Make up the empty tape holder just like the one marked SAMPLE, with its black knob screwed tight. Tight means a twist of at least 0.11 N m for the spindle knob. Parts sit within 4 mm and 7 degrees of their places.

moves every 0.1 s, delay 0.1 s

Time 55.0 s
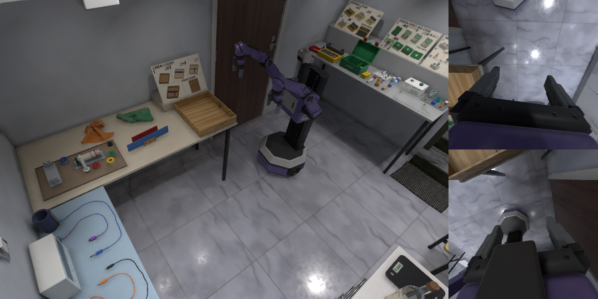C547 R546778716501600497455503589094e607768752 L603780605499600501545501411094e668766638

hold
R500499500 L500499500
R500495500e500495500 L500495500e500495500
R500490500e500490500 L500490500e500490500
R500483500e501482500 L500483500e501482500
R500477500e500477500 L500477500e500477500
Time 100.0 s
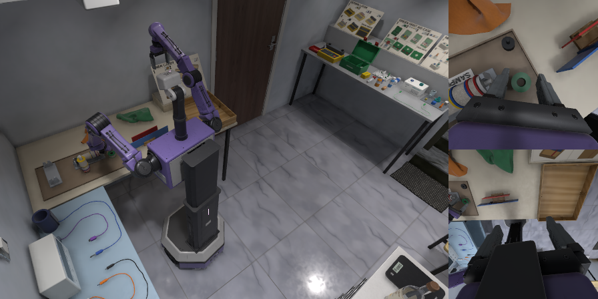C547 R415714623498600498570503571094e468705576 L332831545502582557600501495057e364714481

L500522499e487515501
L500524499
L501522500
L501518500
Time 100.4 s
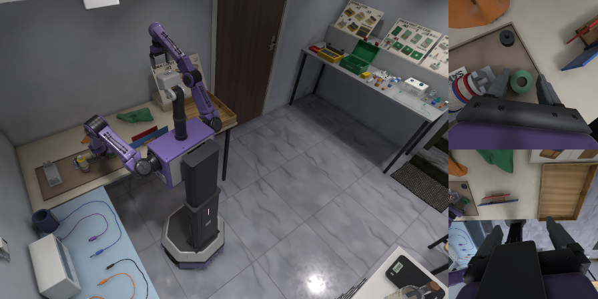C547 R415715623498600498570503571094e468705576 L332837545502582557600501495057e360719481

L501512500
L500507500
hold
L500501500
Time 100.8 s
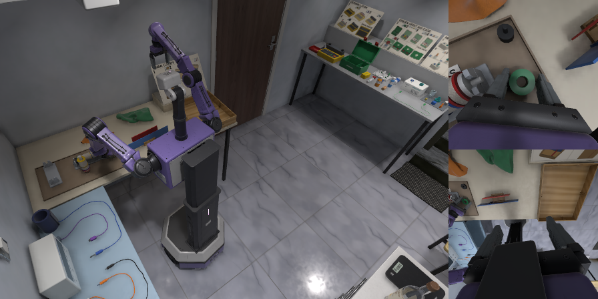C547 R415715623498600498570503571094e468705576 L332841545502582557600501495057e358721481

hold
hold
L500500500500500500479
hold
hold
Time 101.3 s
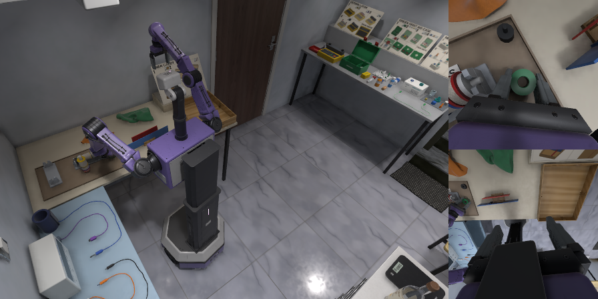C547 R415715623498600498570503571094e468705576 L332841545502582557600501495047e358721481

hold
L500496500
L500489500
L500475499
L499458498
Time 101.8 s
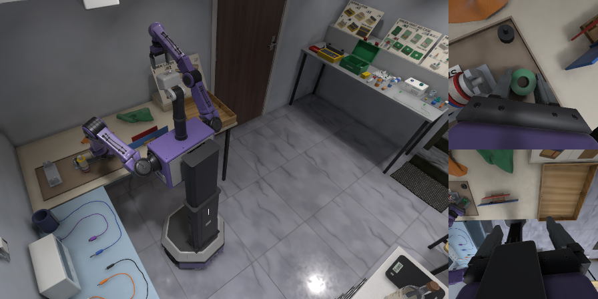C547 R414715623498600498570503571094e468705576 L332838545502582557600501496047e359719481

L496443495e535462499
L491434490500501500500
L484432482
L478436473500502500500
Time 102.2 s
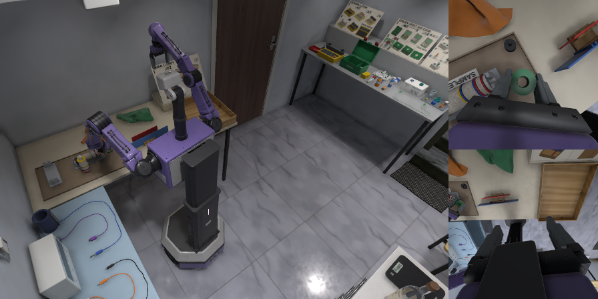C547 R415715623498600498570503571094e468705576 L330820543502582557600501495047e369708479

L470444464500503500500
L464454458500503500500e508488480
L459463453500504499500
L456469448500504499500
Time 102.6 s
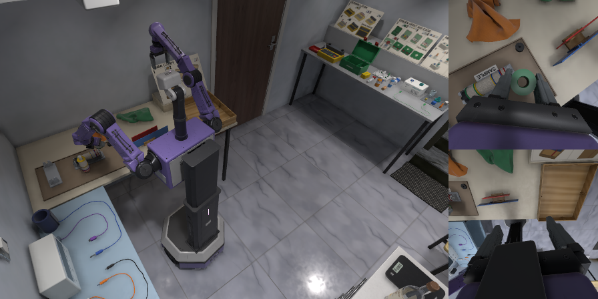C547 R415714623498600498570503571094e468705576 L320804532503582558600502492047e374703473

L456475447499504500500
L459480447499503500500
L466488455499503500500
L474497465
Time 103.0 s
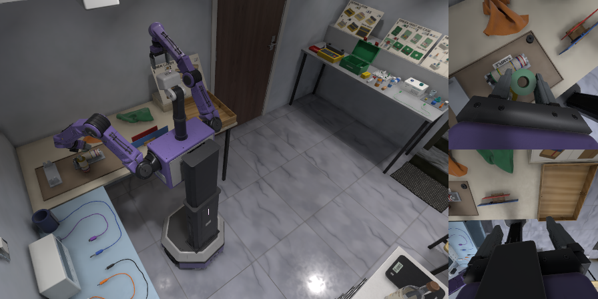C547 R415715623498600498570503571094e468705576 L307797516506582557599501488047e369704465

L482504477e487509493
L490508488500501500500
hold
L499504498
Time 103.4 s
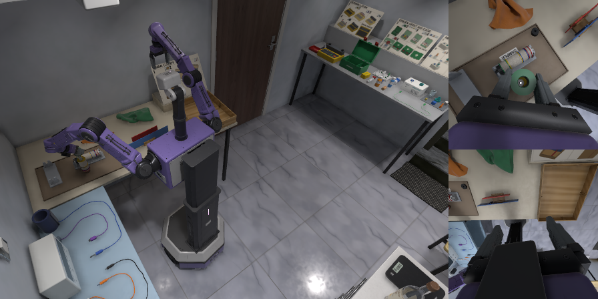C547 R414715623498600498570503571094e468705576 L302799511507582557599501487047e366706464

hold
hold
hold
hold
L500504500
